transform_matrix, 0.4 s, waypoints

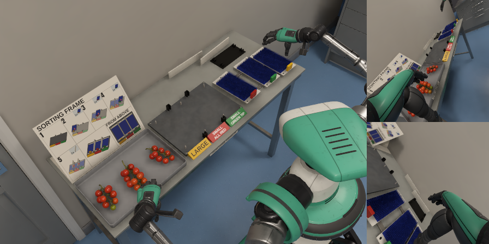R 547 -478 1120, 38 -10 -92, 87 36 32, 96, tips 15 -12 123, 21 106 124, 4 106 125, -13 107 122, -28 104 102. L 382 419 1065, 12 -12 -98, -69 70 -17, 96, tips 15 12 123, 21 -106 124, 4 -106 125, -13 -107 122, -28 -104 102. Base. Camera -116 698 2189, 48 -41 -78, -70 -72 -5
right matrix: -0.302 0.874 0.381 0.547 0.927 0.362 -0.097 -0.478 -0.223 0.324 -0.919 1.120; gripper: 0.096; thumb: 0.015 -0.012 0.123; index: 0.021 0.106 0.124; middle: 0.004 0.106 0.125; ring: -0.013 0.107 0.122; little: -0.028 0.104 0.102
left matrix: -0.710 -0.693 0.120 0.382 -0.704 0.699 -0.124 0.419 0.002 -0.173 -0.985 1.065; gripper: 0.096; thumb: 0.015 0.012 0.123; index: 0.021 -0.106 0.124; middle: 0.004 -0.106 0.125; ring: -0.013 -0.107 0.122; little: -0.028 -0.104 0.102
base: 0.000 0.000 0.000

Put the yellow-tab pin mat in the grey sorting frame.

right matrix: -0.208 0.842 0.497 0.566 0.967 0.255 -0.027 -0.560 -0.149 0.475 -0.867 1.099
left matrix: -0.710 -0.694 0.121 0.382 -0.704 0.699 -0.124 0.419 0.002 -0.173 -0.985 1.066
